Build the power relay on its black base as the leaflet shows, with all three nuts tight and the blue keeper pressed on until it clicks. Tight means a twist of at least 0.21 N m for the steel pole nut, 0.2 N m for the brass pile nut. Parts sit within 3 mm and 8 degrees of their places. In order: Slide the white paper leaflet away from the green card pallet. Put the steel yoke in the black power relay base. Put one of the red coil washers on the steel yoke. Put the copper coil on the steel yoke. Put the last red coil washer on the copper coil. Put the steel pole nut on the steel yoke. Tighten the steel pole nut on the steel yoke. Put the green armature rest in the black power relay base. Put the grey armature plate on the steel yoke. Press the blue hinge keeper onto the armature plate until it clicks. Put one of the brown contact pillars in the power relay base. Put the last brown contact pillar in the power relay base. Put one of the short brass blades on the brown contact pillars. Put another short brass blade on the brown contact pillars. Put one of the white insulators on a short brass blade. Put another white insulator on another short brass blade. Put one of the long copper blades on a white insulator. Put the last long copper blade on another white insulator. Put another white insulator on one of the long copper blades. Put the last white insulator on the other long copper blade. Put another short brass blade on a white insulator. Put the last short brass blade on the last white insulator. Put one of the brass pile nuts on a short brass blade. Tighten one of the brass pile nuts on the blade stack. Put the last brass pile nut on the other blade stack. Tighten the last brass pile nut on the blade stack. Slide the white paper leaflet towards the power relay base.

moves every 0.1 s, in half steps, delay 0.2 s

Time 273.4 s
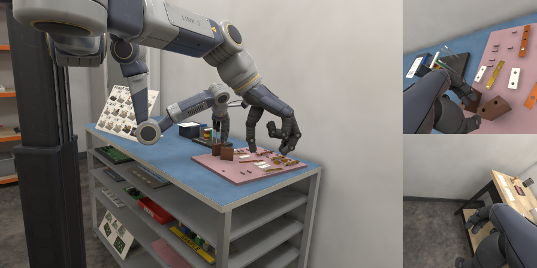C514 R538541393501600500600499500049t515514625i524579626m506578625r490540566l479540560e461480332 L527578543500600500480500402023t515472624i524434625m506435625r490459566l478461559e452563503

L514530500
L514538500t500503500i500497500
L510540501
L503534501
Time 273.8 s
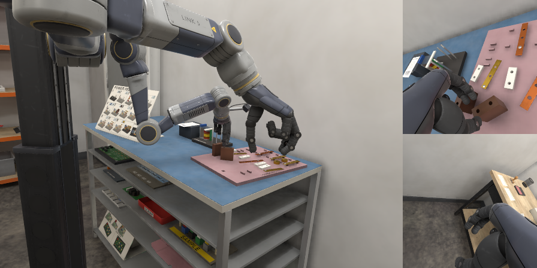C514 R538541393501600500600499500049t515514625i524579626m506578625r490540566l479540560e461480332 L530584543500600500480500402029t515476624i524431625m506431625r490459566l478461559e452563503

L500524500
L498512501
hold
hold
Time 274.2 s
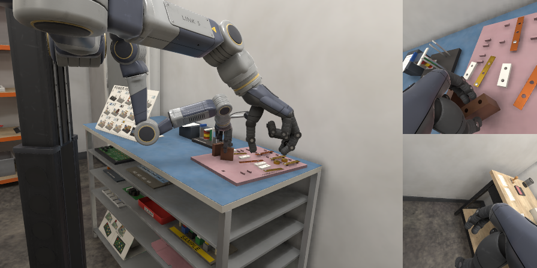C514 R538541393501600500600499500049t515514625i524579626m506578625r490540566l479540560e461480332 L530590543500600500480500402030t515476624i524431625m506431625r490459566l478461559e451564504

hold
Lt500494500i500505500m500505500
L498500501500498500500
L498500501500500500500
Lt500495500i500505500m500505500
Li500505500m500505500
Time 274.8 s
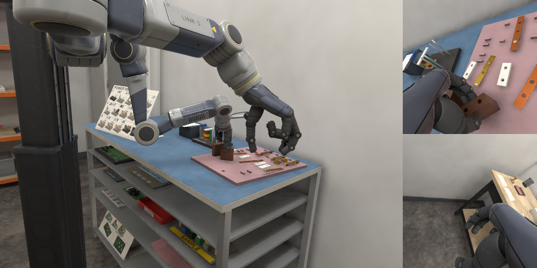C514 R538541393501600500600499500049t515514625i524579626m506578625r490540566l479540560e461480332 L530590543500600500480500402020t515470624i524435625m506435625r490459566l478461559e451564504

L498498501t500501500i500505500m500505500
Lt501496498i500501499m500501499
Lt501488496i499503498m500503498r500500498l501499499
Lt502481494i499505498m499505497r500500497l501500497
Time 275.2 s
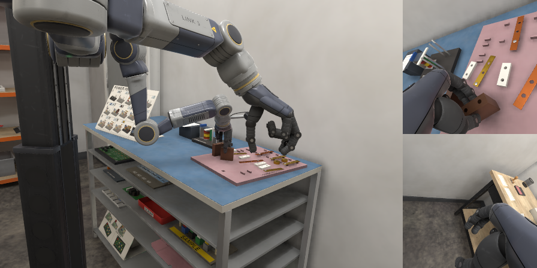C514 R538541393501600500600499500049t515514625i524579626m506578625r490540566l479540560e461480332 L530590543500600500480500402018t515471625i524439626m506438626r490459566l478461559e451564504

Lt502482495i499508498m499507497l501499497
Lr500500497
Lt501485495r500500497l501500498
L498496501m500508497l500500498
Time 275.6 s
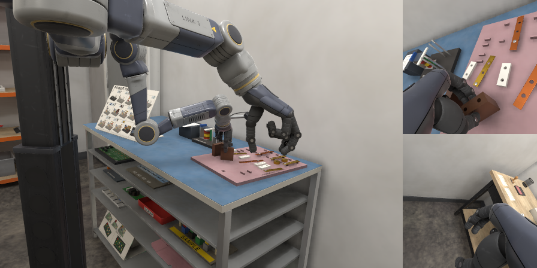C514 R538541393501600500600499500049t515514625i524579626m506578625r490540566l479540560e461480332 L530590543500600500480500402015t515467624i524437625m506437625r490459563l479460557e451564504

L497478502500502500500r500500497l500500498
L498456504500504500500
L497436507500508500500r500499497l500499498
L496422512500514500500
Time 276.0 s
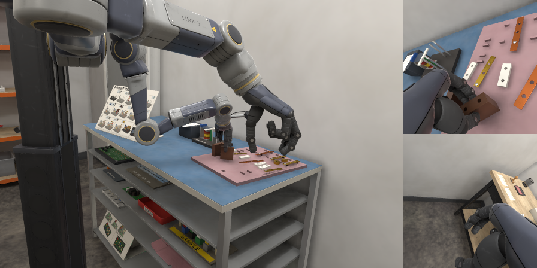C514 R538541393501600500600499500049t515514625i524579626m506578625r490540566l479540560e461480332 L530585543500600500478500402015t515468624i524438625m506438625r490460559l479460554e452563504

L497418525500518500500
L500424540500520500500i498508497r499499498l500499498
L499438558500522500500
L498452570500524500500
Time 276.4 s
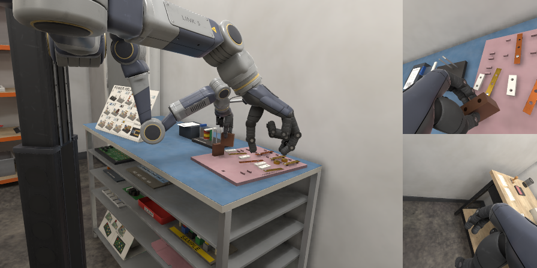C514 R538541393501600500600499500049t515514625i524579626m506578625r490540566l479540560e461480332 L530570547500600500468500405015t515468624i524438625m506438625r490459558l479459552e459561505

L497470580500526500500
L497484588500526500500
L496492590500524500500
L499498591500524500500
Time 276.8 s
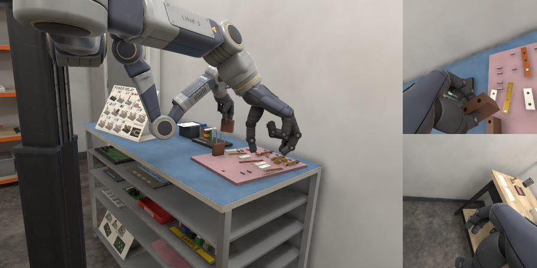C514 R538541393501600500600499500049t515514625i524579626m506578625r490540566l479540560e461480332 L531561563500600500450500413015t515468624i523438625m506438625r490458556l478458551e466558510

L499500588502524499500
L498500587502524499500
L498500589502522499500
L496502590502520499500
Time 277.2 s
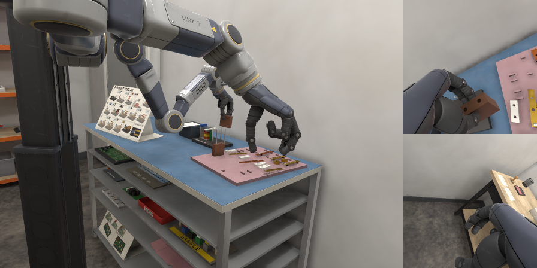C514 R538541394501600500600499500049t515514625i524579626m506578625r490540566l479540560e461480332 L531561583499600500435499424015t515468624i523438625m506438625r490458556l478458551e472554520

L496504583499518498500
L499504572499514498500
L501508554502508499500
L500510533
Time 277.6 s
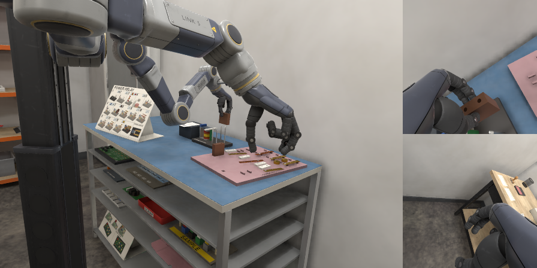C514 R538541394501600500600499500049t515514625i524579626m506578625r490540566l479540560e461480332 L531561602499600499424499435015t515468624i523438625m506438625r490458556l478458551e476548532

L500506514
hold
hold
L496498498
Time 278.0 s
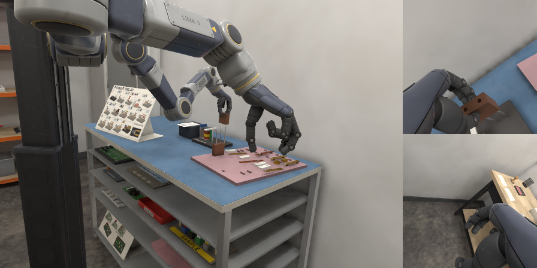C514 R538541394501600500600499500049t515514625i524579626m506578625r490540566l479540560e461480332 L531563609500600500423500436015t515468624i523438625m506438625r490458556l478458551e477546534

hold
L494502499500500496500
L493506497502500492500
L494506499
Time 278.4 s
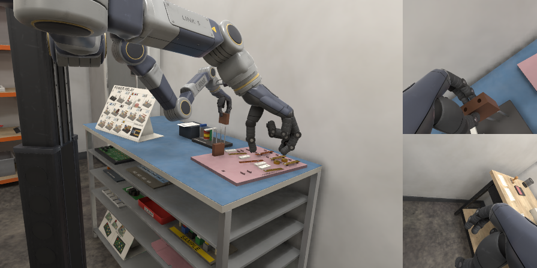C514 R538541394501600500600499500049t515514625i524579626m506578625r490540566l479540560e461480332 L531563609500600500423500436015t515468624i523438625m506438625r490458556l478458551e476547534

L496504498
hold
hold
hold
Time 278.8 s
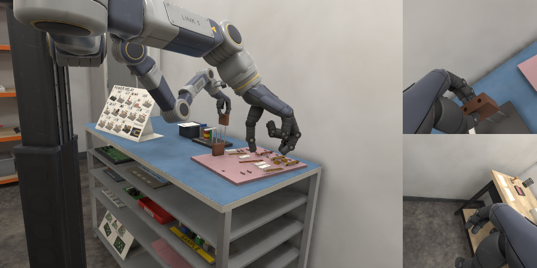C514 R537541394501600500600499500049t515514625i524579626m506578625r490540566l479540560e461480332 L531565608503600501423503436015t515468624i523438625m506438625r490458556l478458551e475548532

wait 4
L498498497499500498500
hold
L497502499
L497506499
L497508499
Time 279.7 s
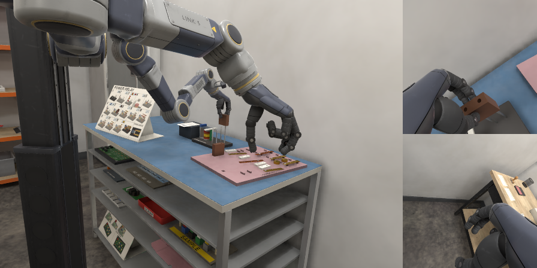C514 R538541394501600500600499500049t515514625i524579626m506578625r490540566l479540560e461480332 L531565608504600501423503436015t515468624i523438625m506438625r490458556l478458551e475549532

L497506499
L497508499
L497508499
L496508498
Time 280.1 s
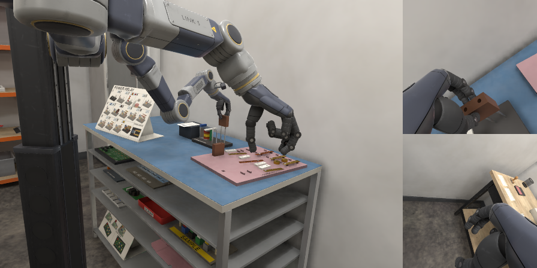C514 R538541394501600500600499500049t515514625i524579626m506578625r490540566l479540560e461480332 L531567608504600501423503436015t515468624i523438625m506438625r490458556l478458551e474549532

L496508498
hold
L499502498t501485495m499508496r500499500
hold
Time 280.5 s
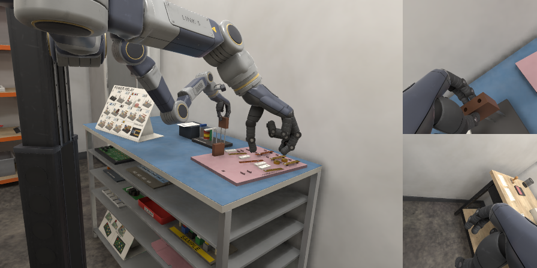C514 R538541394501600500600499500049t515514625i524579626m506578625r490540566l479540560e461480332 L530569608504600501423503436015t515468624i523438625m506438625r490458556l478458551e473550531

L497498499
hold
L497506499
L497522499
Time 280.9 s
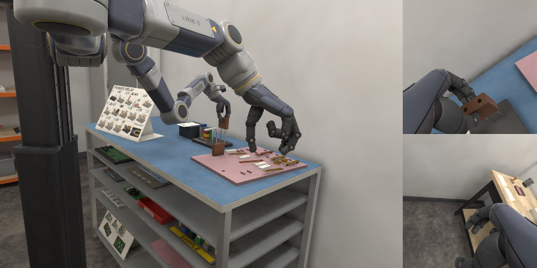C514 R538541394501600500600499500049t515514625i524579626m506578625r490540566l479540560e461480332 L531569608504600501423503436015t515468624i523438625m506438624r490457556l478458551e473550531

L497538499
L497548502
L496550500
L497548499
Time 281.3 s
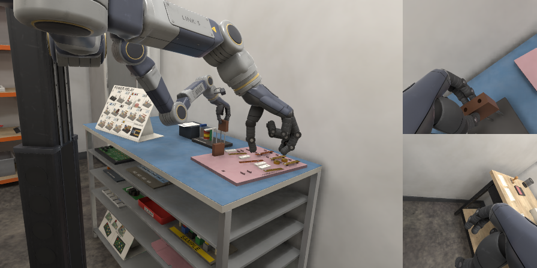C514 R538541394501600500600499500049t515514625i524579626m506578625r490540566l479540560e461480332 L531576608504600501423503436015t515468624i523438625m506438624r490457556l478458551e471552530

L497544499
L496534498
L496520498
Lt500486496m500508497
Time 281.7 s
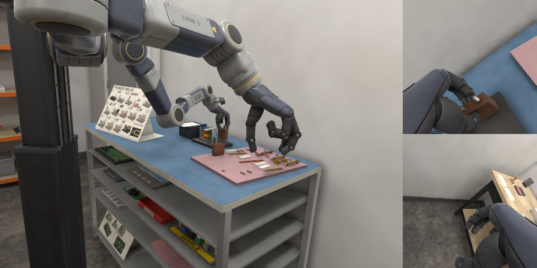C514 R538541394501600500600499500049t515514625i524579626m506578625r490540566l479540560e461480332 L531586608504600500423503436015t514468624i523438625m506438624r490457556l478458551e469554528

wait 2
L497498499t500493498i500504499m500504498
Lt501500500i500501500m500501500
Lt500502500i500499500m500499500
Lt500503500i500497500m500497500
